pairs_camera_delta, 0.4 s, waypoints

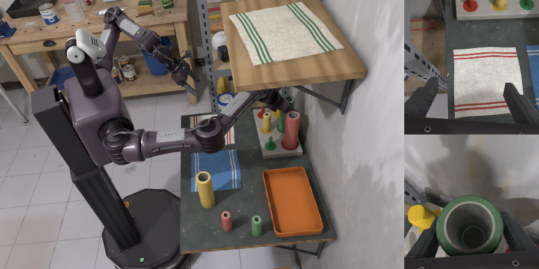R 376 -119 1385, 67 22 71, 48 60 -64, 72. L -28 -218 1440, 65 56 51, -11 73 -67, 85. Base. Camera 1114, -12 -68 -72

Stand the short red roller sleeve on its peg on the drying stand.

R: position x=-57 y=-35 z=-72 rotation rx=-0.2 ry=-0.3 rz=+0.3 | L: position x=+0 y=+0 z=+0 | base forward=+0 left=+0 turn_left=+0.0
